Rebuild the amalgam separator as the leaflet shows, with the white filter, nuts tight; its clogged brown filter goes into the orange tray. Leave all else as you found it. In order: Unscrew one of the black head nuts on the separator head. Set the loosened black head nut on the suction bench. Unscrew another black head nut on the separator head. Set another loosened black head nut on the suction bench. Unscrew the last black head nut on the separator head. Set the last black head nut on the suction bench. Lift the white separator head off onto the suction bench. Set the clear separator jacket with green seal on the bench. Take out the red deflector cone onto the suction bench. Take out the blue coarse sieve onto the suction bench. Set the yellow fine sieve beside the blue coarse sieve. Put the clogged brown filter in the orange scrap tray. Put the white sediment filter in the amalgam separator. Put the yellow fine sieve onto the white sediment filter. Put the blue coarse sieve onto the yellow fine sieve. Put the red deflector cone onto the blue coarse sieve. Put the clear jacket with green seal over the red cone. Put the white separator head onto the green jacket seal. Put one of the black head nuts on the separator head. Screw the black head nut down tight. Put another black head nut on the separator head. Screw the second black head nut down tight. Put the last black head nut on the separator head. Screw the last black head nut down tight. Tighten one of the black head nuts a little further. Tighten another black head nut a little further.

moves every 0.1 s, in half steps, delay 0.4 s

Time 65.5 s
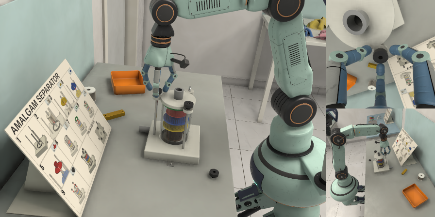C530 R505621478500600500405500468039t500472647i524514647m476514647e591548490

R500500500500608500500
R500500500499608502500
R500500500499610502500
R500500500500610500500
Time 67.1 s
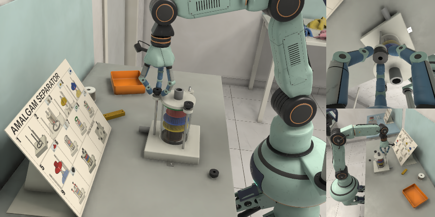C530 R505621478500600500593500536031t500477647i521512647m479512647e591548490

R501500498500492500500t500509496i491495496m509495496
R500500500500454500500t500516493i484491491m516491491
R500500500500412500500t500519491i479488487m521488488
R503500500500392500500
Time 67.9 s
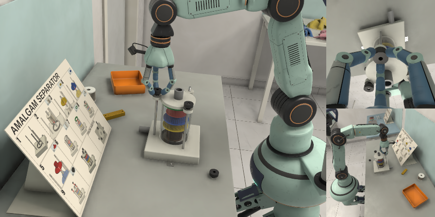C530 R505621478500600500569500572023t500481647i516509646m482510646e591549490

R502498501500390500500
R500498503500390500500
R500500503500390500500i480491489m519488489
R500500503500392500500
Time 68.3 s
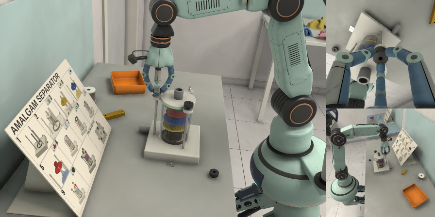C530 R505621478500600500493500600022t500481647i516508646m483510646e591549490

R500498503500390500500
R500498503500390500500
R500500503500390500500
R497498503500390500500
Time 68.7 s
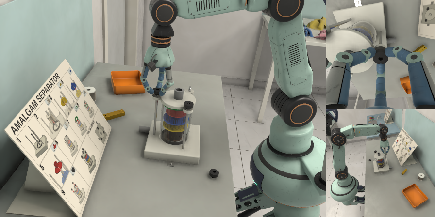C530 R505621477500600500421500561022t500481647i516508646m483510646e591549490

R497498503500390500500
R497498503499390502500
R497498503499390502500
R497500503502390501500
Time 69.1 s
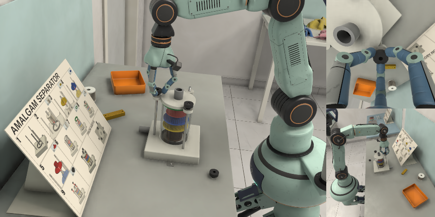C530 R506621478500600500401500483022t500481646i516509646m483510646e591548490

R497500500502390501500
R497498500500390500500t500517492i479491488m518487489
R497498500500390500500
R497498500500390500500
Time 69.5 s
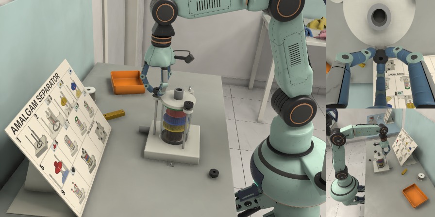C530 R506621478500600500447500415022t500481646i517509646m483511646e591548490

R498498499500392500500
R498498499500390500500
R498498499499390502500
R498498499499390502500
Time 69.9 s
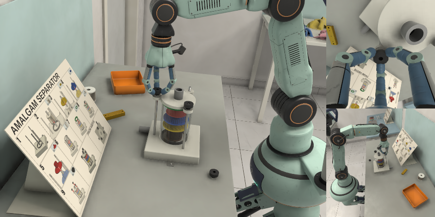C530 R506621478500600500527500404022t500481646i516509646m482510646e591548490

R498500499500398500500
R500498497500438500500
R501494498500478500500
hold
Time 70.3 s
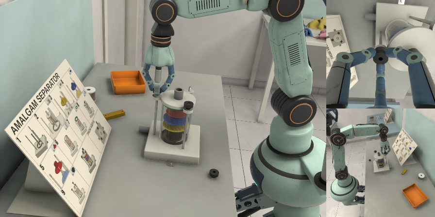C530 R505620478500600500590500456022t500481646i516509646m482510646e591548490

hold
hold
R500460497500504500500t500514494i483492491m516489491
R497428492500516500500t500512495i486494493m514490492
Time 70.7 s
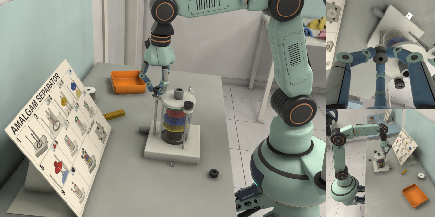C530 R505620478500600500600500493022t500481646i516509646m482510646e591548490

R488444474500552500500t500510496i487495494m512491493
R477478456500588500500i489495495m511492494
R471502448500606500500t500509497i490496496m511492495
R474510448500606500500i491496496m511493495
R479510458500586500500t500508497m510493495
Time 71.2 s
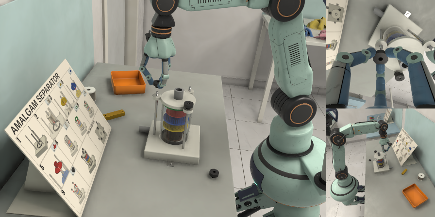C530 R505612477500600500599500488023t500481647i516509646m482510646e591548490

R482510469500566500500i492496496
R482516469499568502500m510494496
R482524463499576502500
R478536455497590500500t500507497
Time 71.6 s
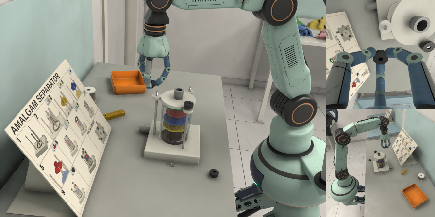C530 R500610467500600501565500424023t500481647i515510646m481510646e584552487

R472546450498604499500
R472560450500606500500
R475574452499596502500
R483590462499576502500
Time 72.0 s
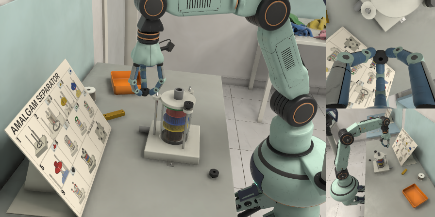C530 R496613459500600501517501401024t500481647i516510646m481511647e579555484

R487602473500558500500
R489608480500548500500i493496497
R489606480499544502500
R490602481499544502500
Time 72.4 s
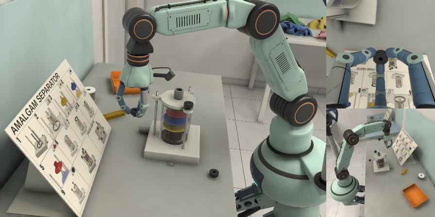C530 R490626448500600500444500417024t500481647i516510646m481511647e571560478

R492598482499544502500
R495572488499536502500
R498548496499528502500
R500532500500514500500
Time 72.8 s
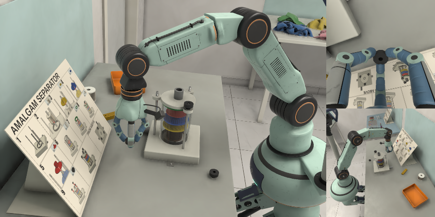C530 R487650443501600500416501445024t500481647i516510646m481511647e565566475

R502526501500504500500
R500514500
hold
R500504500500500500500m510494495
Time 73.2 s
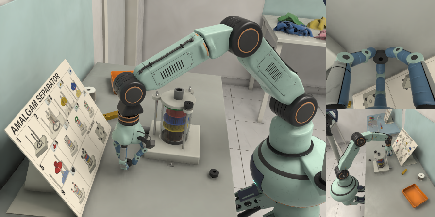C530 R486666440500600500404500471024t500481647i516510646m481511647e560571472

hold
R500500500
hold
hold
